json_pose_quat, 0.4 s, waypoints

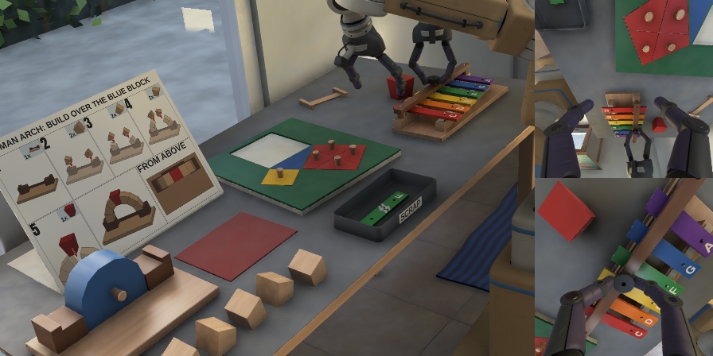R 404 -86 79, 0 0 -100, -90 -44 0, 22, tips 0 -20 145, 0 19 146. L 388 207 173, -5 -33 -94, 100 -8 -2, 89, tips 0 53 146, 0 -53 147. Base. Camera -365 1478 749, 58 -67 -46, -79 -59 -13
{"right": {"position": [0.404, -0.086, 0.079], "rotation": [0.000, -0.848, 0.530, 0.001], "gripper": 0.022, "thumb": [0.000, -0.020, 0.145], "index": [0.000, 0.019, 0.146]}, "left": {"position": [0.388, 0.207, 0.173], "rotation": [0.107, 0.722, 0.670, -0.132], "gripper": 0.089, "thumb": [0.000, 0.053, 0.146], "index": [0.000, -0.053, 0.147]}, "base": [0.000, 0.000, 0.000]}

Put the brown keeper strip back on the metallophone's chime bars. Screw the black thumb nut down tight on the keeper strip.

{"right": {"rotation": [0.000, -0.532, 0.847, 0.001], "gripper": 0.007, "thumb": [0.000, -0.009, 0.141], "index": [0.000, 0.002, 0.140]}, "left": {"gripper": 0.090}}
